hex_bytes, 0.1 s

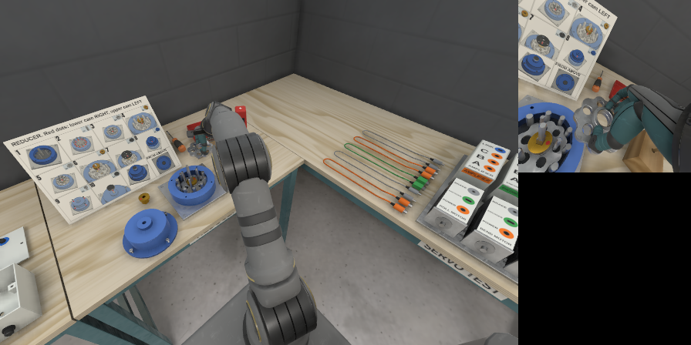R -214 522 638, -23 97 -10, -44 -1 90, 21, tips 13 16 91, 14 61 91, 5 38 53. Base. Camera 669, 0 71 70, 100 0 0

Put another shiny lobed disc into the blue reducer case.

8AA79185381B7FE77AEDA800800800800800800800800800800800800
